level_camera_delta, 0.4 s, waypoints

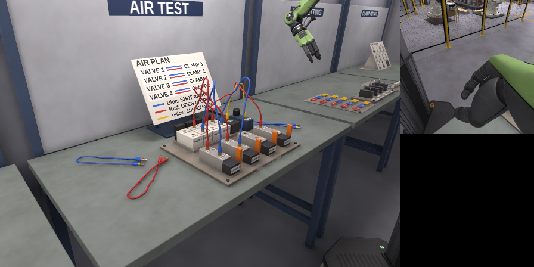R 535 166 1286, 51 85 -15, -24 -2 -97, 2, tips 20 32 124, 21 64 125, 6 33 91, -13 74 122. Base. Camera 1361, 0 39 92, 100 0 0

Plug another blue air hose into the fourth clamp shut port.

R496501500500500500501i500500500m500500500r500500500 B566500500
